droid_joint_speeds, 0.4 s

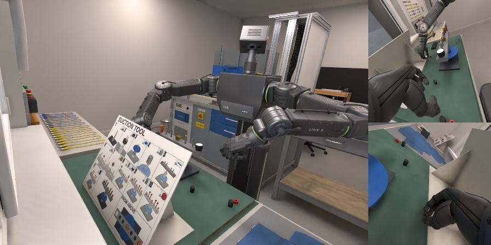R joints 81 30 -106 69 117 -36 -43, 601 -89 861, 1 0 -100, 39 92 0, 8, tips 12 28 105, 20 50 105, 5 48 105, -8 35 53, -17 34 47. L joints 67 71 -72 113 107 -57 -17, 440 211 982, -21 -15 -96, -57 82 0, 17, tips 14 -19 90, 14 -60 92, 5 -37 62, -8 -34 55, -18 -33 50. Torso joints 739. Base. Camera 998 533 1273, -66 -70 -27, -74 67 8

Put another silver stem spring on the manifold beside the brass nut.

[0.19, 0.14, -0.10, 0.36, -0.12, 0.07, 0.36, 0.95, 0.002, 0.003, -0.002, 0.000, 0.000, 0.000, 0.000, 0.000, 0.000, 0.000, 0.000, 0.000, 0.000, 0.000, 0.000, 0.00, 0.00, 0.00, 0.01, 0.00, 0.00, 0.00, 0.79, 0.000, 0.000, 0.000, 0.000, 0.000, 0.000, 0.000, 0.000, 0.000, 0.000, 0.000, 0.000, 0.000, 0.000, 0.000, 0.000, 0.000, 0.000, 0.000]
